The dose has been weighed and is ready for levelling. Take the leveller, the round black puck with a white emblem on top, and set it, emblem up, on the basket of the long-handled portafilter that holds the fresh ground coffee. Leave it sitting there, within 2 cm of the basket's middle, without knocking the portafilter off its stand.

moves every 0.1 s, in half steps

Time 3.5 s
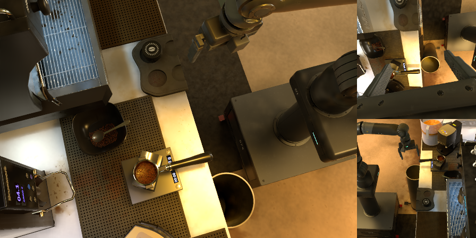C573 R523670345483598506589513543110e631625359

R497504501
R493512508502498501500
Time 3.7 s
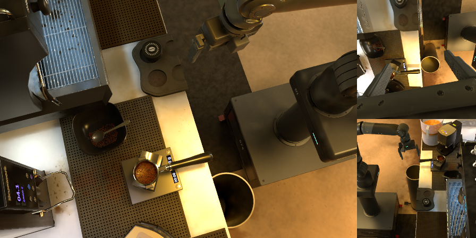C573 R523670345483598506589513543110e631625359

R486526516503494503500
R476544525504488506500
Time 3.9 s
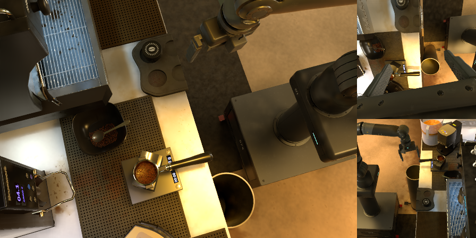C573 R522673347481598507588513546110e631625359

R470558532506484508500
R465568539509478512500
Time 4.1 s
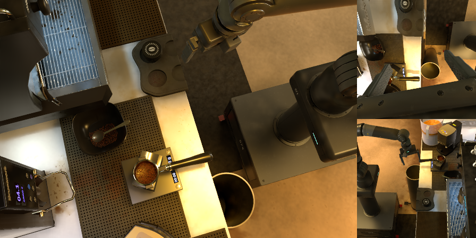C573 R519680350478597508584515552110e631625359

R462572542512474515500
R461572543515472518500
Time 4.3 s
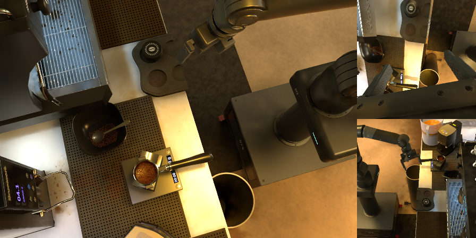C573 R515687354471595510578517561110e631625359

R462570542515472518500
R464566540515474516500
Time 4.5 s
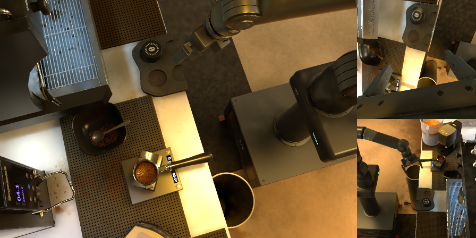C573 R511694359464593512570518569110e631625360

R465566539518474515500
R465566539520474516500
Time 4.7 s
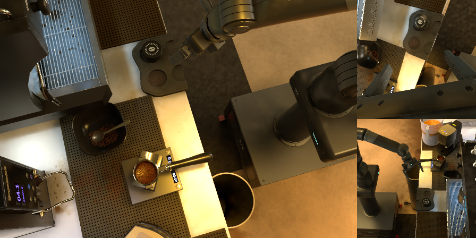C573 R508701362458590515562516577110e630625360

R465566539520474516500
R464566540520474516500
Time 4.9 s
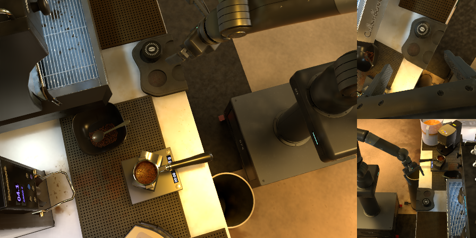C573 R504707366452586517554514583110e628625360

R462568542520474516500
R462570542521476514500
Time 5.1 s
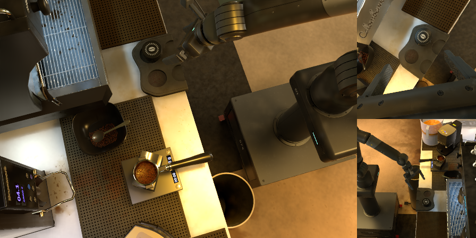C573 R501714371446582518545510589110e624626360

R462572542521478512500
R464570540519482511500
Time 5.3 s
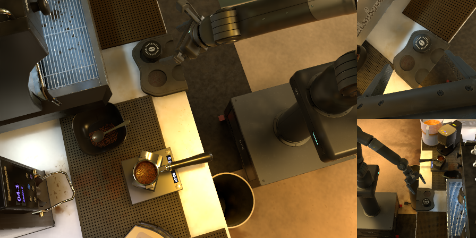C573 R497722375441578520538504593110e620627360

R468564537516486510500
R474552531511490506500
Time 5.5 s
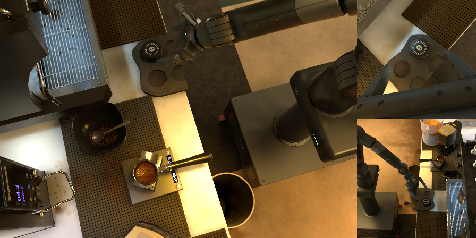C573 R494728378438575522533500594110e614628359

R478542526
R485526518
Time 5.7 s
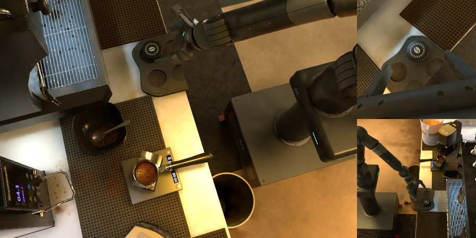C573 R492732380437575522532500595110e610629359

hold
hold
hold
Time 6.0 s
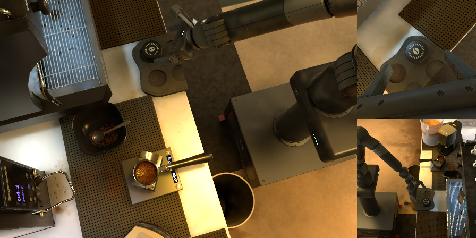C573 R492732381437575522532500595110e608629359

hold
R495502502
R492504504
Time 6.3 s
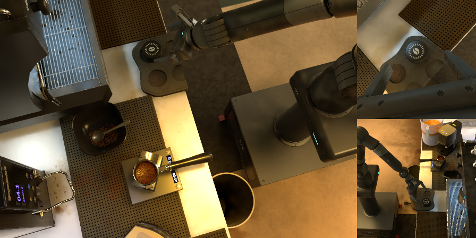C573 R492732381437575522532500595110e608629359

R494504506
hold
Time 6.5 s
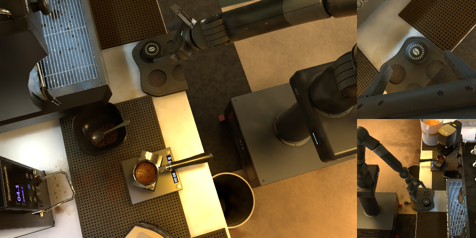C573 R492732381437575522532500595110e608629359

R497502503
hold
R495504502
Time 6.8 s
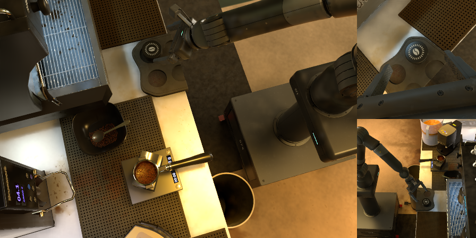C573 R492732381437575522532500595110e608629359

R485518505
R476532508
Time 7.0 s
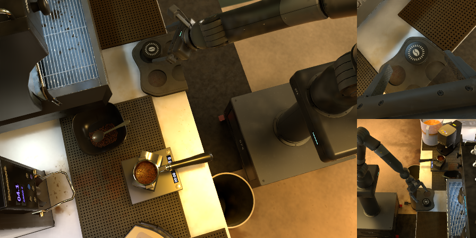C573 R491734381437575522532500595110e606630359

R467546509
R462550512499500502500
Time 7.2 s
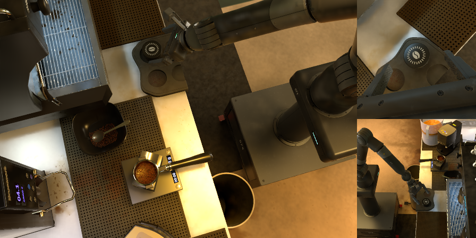C573 R487740382437575522532500595110e601632358

R462548510
R469540508
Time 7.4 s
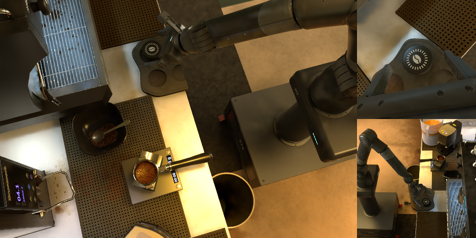C573 R484743383437574521532500595110e595634355

R476530508
R481522506
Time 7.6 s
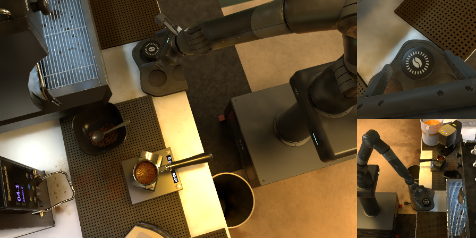C573 R481747383436574522532500595110e591636353

R487514506
hold
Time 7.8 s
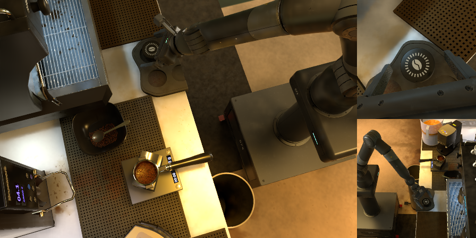C573 R481748384437574522532500595110e589637353

hold
hold
R497502501498498499460
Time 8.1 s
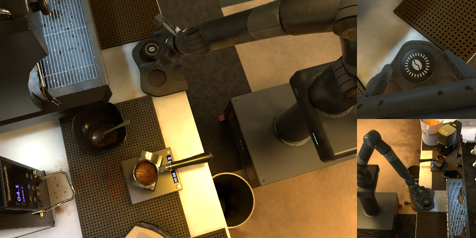C573 R481748384436574522532500595110e589638353

R497502501498498499460
R497502503500500500460
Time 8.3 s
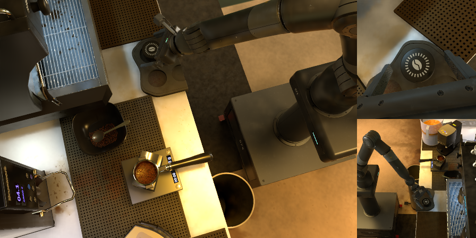C573 R481748384436574521531501595110e589637354

hold
R497502503500500500460
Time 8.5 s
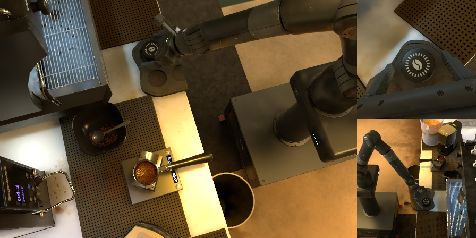C573 R481748383436574521532500595096e589637353

R497502503500500500460
R497502503500500500460
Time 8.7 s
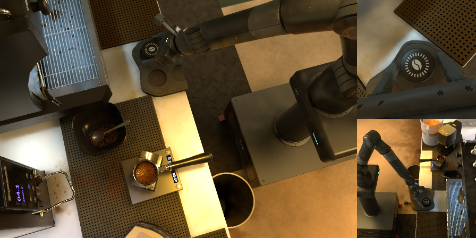C573 R481748384436574521532500595078e589637353

R497504503500500500460
R497502503498500499460
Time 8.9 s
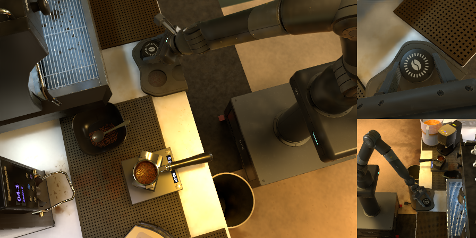C573 R481748384436574521532500595064e589637353

R496504499499500497490
R496494501501500498490
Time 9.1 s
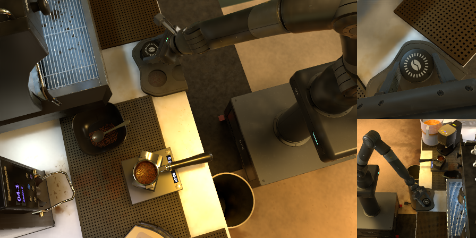C573 R481748384436574521532501595064e589637354

R496474501500500500490
R496448501
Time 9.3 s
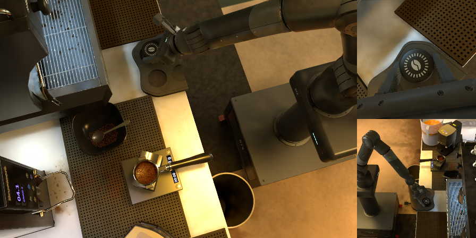C573 R481746383437574521532500595064e591636356

R498426499500498500500
R498412487501492498500
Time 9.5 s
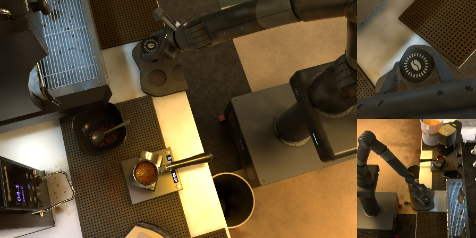C573 R481738383436574521531500595064e596634361

R501406468499486497500
R503414444499480497500
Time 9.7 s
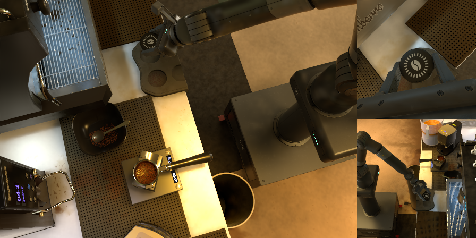C573 R481728380436575518527500596064e602631366

R507428422499476497500
R508446405499474497500
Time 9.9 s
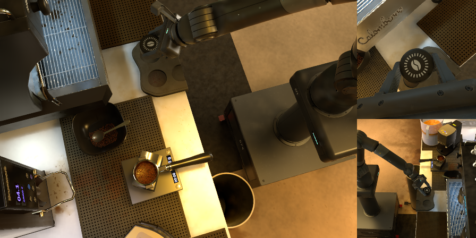C573 R482722374436575514521500598064e608630367

R509462397498472499500
R509474393500470500500
